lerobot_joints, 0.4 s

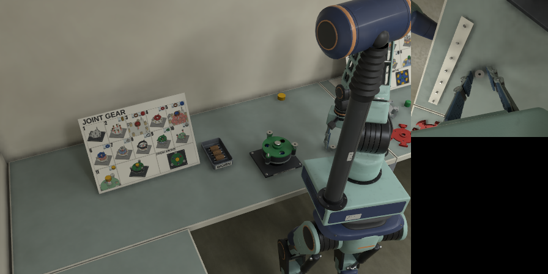R joints 20 34 6 137 -22 9 41, 338 -80 28, 1 0 -100, 56 83 0, 40. Torso joints 396. Base. Camera -816 629 1224, 73 -11 -67, -16 -99 -2
{"j1.pos": 20.1, "j2.pos": 34.3, "j3.pos": 5.9, "j4.pos": 137.3, "j5.pos": -22.4, "j6.pos": 8.9, "j7.pos": 41.1, "grip.pos": 29, "t1.pos": 395.6, "forward.pos": 0.0, "left.pos": 0.0, "turn_left.pos": 0.0}

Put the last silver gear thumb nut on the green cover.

{"j1.pos": 20.0, "j2.pos": 34.3, "j3.pos": 5.8, "j4.pos": 137.3, "j5.pos": -22.4, "j6.pos": 8.8, "j7.pos": 41.1, "grip.pos": 9, "t1.pos": 395.6, "forward.pos": 0.0, "left.pos": 0.0, "turn_left.pos": 0.0}
